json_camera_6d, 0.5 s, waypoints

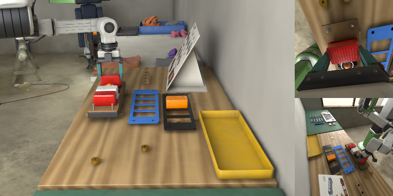R -165 -98 1548, 3 94 34, 100 -2 -3, 85. Base. Camera 533, -3 -94 -35
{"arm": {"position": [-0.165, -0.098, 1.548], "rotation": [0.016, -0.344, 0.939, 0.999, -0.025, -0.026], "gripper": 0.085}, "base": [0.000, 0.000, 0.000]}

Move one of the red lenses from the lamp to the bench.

{"arm": {"position": [-0.166, -0.139, 1.533], "rotation": [0.016, -0.344, 0.939, 0.999, -0.025, -0.026], "gripper": 0.076}, "base": [0.000, 0.000, 0.000]}
